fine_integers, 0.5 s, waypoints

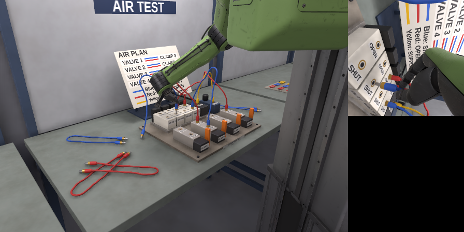R 124 -636 994, -73 -36 -58, 46 -89 -2, 0, tips 20 38 125, 21 57 126, 6 33 91, -10 42 112. Base. Camera 304 396 1361, -15 -91 -39, -99 16 0
12447,-63601,99390,25587,6343,-13190,0,1964,3753,12506,2124,5711,12612,554,3330,9132,-1018,4240,11154,0,0,0

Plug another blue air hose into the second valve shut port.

12462,-63589,98853,25984,5570,-13396,0,1928,4031,12434,2107,5452,12532,557,3320,9134,-1020,4173,11104,1,0,1
